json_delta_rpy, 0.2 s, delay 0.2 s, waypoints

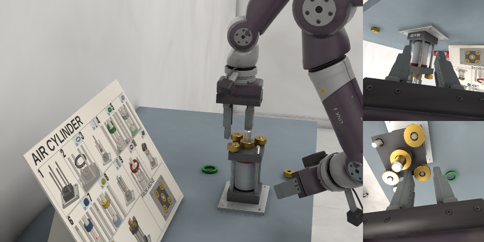R 513 -41 142, 0 0 -100, 99 15 0, 35. L 367 73 88, 66 -48 -57, 59 81 0, 42. Base. Camera 173 1162 633, 34 -87 -35, -93 -37 1

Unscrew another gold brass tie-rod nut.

{"right": {"position": {"x": 3.6, "y": 1.7, "z": 0.3}, "rotation": {"roll": 0.0, "pitch": 0.1, "yaw": 18.7}, "grip": 0.00}, "left": {"position": {"x": 0.0, "y": -0.4, "z": 0.1}}}
